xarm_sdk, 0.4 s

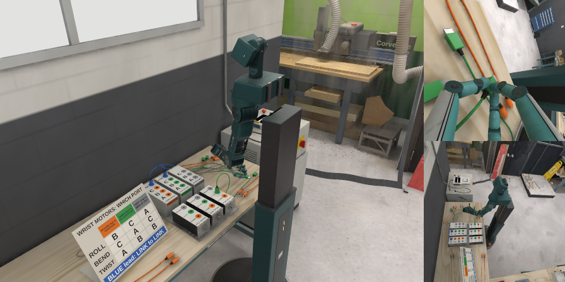R 237 -265 68, -81 -13 -58, -43 81 41, 10, tips 0 -19 151, -1 -1 149, -17 10 151. Base. Camera -691 1188 1252, 56 -68 -48, -78 -63 -2
arm.set_servo_cartesian([237.2, -265.2, 68.3, 144.8, -45.0, -125.7])
arm.set_gripper_position(59)
arm.move_thumb(0.0, -19.0, 151.0)
arm.move_index(-1.1, -0.6, 148.8)
arm.move_middle(-17.2, 10.0, 150.9)
base.move(0.0, 0.0, 0.0)

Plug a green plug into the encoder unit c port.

arm.set_gripper_position(0)
arm.move_thumb(-1.0, -3.5, 143.0)
arm.move_index(-4.6, -3.6, 146.8)
arm.move_middle(-1.3, -4.5, 139.9)
base.move(-29.0, 0.0, 0.0)
